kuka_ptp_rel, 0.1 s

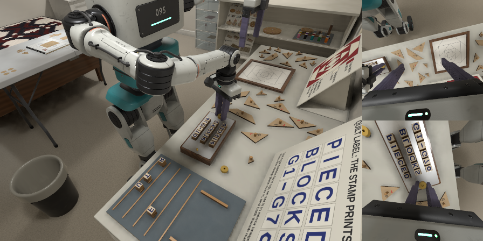R joints 83 5 -100 90 -97 79 -163, 395 46 826, 0 0 -100, -94 35 0, 25. L joints 105 78 -83 123 -75 106 -132, 339 340 1037, 0 0 -100, 0 100 0, 128. Torso joints 358. Base. Camera 691 -540 1387, -49 56 -67, 77 63 -4

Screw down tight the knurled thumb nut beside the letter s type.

R: PTP_REL {A1 -0.33, A2 -0.09, A3 0.34, A4 0.06, A5 -0.41, A6 0.26, A7 10.14}
R: GRIP(15.4)
